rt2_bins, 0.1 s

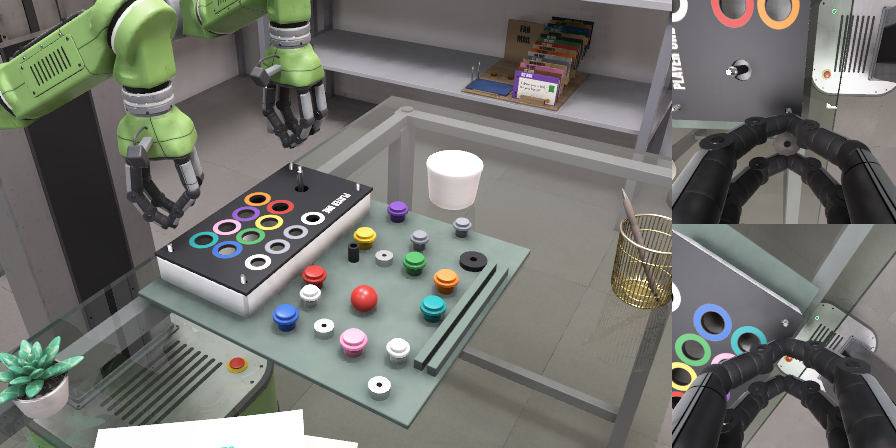R 318 -114 95, 1 0 -100, -84 -55 -1, 0, tips 18 -3 146, 18 6 146, -18 4 147, -18 -5 147. L 341 140 108, 1 0 -100, -100 0 -1, 0, tips 19 5 147, 18 -3 145, -18 -2 144, -18 6 147. Base. Camera 912 -600 551, -47 69 -55, 84 55 -2

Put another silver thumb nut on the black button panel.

0 128 128 128 128 128 128 255 128 128 128 128 128 128 128 128 128 128 128 128 127 128 124 127 129 132 255 128 128 128 128 128 128 128 128 128 128 128 128 128 128 128
